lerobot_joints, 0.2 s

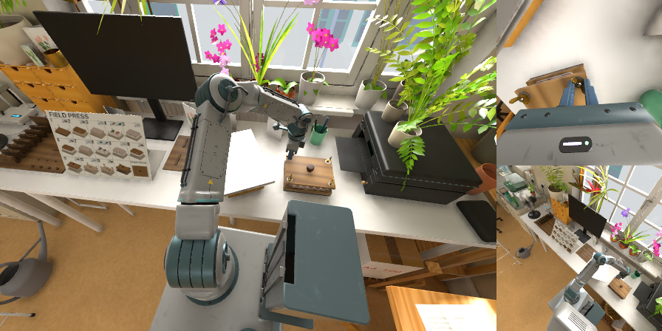R joints 81 61 -51 89 54 57 41, -159 -531 89, 0 0 -100, -16 -99 0, 18. Torso joints 505. Base. Head -80 53. Camera -64 76 773, 10 -60 -80, -99 -17 0
{"j1.pos": 80.6, "j2.pos": 61.2, "j3.pos": -51.4, "j4.pos": 89.0, "j5.pos": 54.3, "j6.pos": 57.4, "j7.pos": 40.6, "grip.pos": 16, "t1.pos": 504.7, "forward.pos": 0.0, "left.pos": 0.0, "turn_left.pos": 0.0, "pan.pos": -80.2, "tilt.pos": 52.7}

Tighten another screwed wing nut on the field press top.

{"j1.pos": 81.4, "j2.pos": 60.3, "j3.pos": -49.7, "j4.pos": 89.2, "j5.pos": 52.7, "j6.pos": 56.3, "j7.pos": 32.8, "grip.pos": 33, "t1.pos": 504.7, "forward.pos": 0.0, "left.pos": 0.0, "turn_left.pos": 0.0, "pan.pos": -80.2, "tilt.pos": 52.7}
